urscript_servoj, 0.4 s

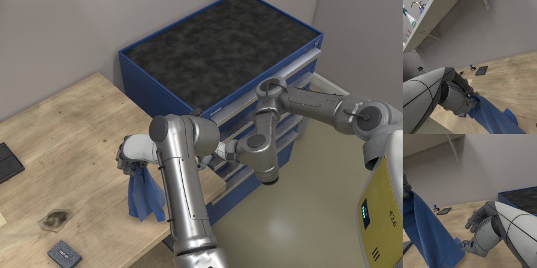R joints 40 53 -57 140 -5 -104 139, 596 -207 1028, 70 32 -64, 55 -82 19, 27, tips 15 29 134, 25 72 135, 6 72 135, -11 73 131. L joints 94 28 -55 82 -128 83 -113, 687 -113 1157, 19 -14 -97, -97 9 -21, 0, tips 18 -46 133, 25 -61 135, 7 -60 134, -11 -56 131. Torso joints 697. Camera 518 481 1964, 2 -65 -76, -100 -4 1
servoj([0.7012, 0.9324, -0.9960, 2.4468, -0.0873, -1.8066, 2.4338]) # right
rq_move(188) # right
set_thumb([0.015, 0.029, 0.134]) # right
set_index([0.025, 0.072, 0.135]) # right
set_middle([0.006, 0.072, 0.135]) # right
set_ring([-0.011, 0.073, 0.131]) # right
servoj([1.6446, 0.4854, -0.9660, 1.4331, -2.2352, 1.4482, -1.9782]) # left
rq_move(255) # left
set_thumb([0.018, -0.046, 0.133]) # left
set_index([0.025, -0.061, 0.135]) # left
set_middle([0.007, -0.060, 0.134]) # left
set_ring([-0.011, -0.056, 0.131]) # left
set_torso([0.697])

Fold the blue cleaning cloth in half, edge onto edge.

servoj([0.6018, 0.6518, -1.0261, 2.3086, -0.4087, -1.8991, 2.5238]) # right
rq_move(189) # right
set_thumb([0.015, 0.030, 0.134]) # right
set_ring([-0.011, 0.072, 0.131]) # right
set_thumb([0.018, -0.052, 0.131]) # left
set_index([0.024, -0.055, 0.133]) # left
set_middle([0.006, -0.058, 0.134]) # left
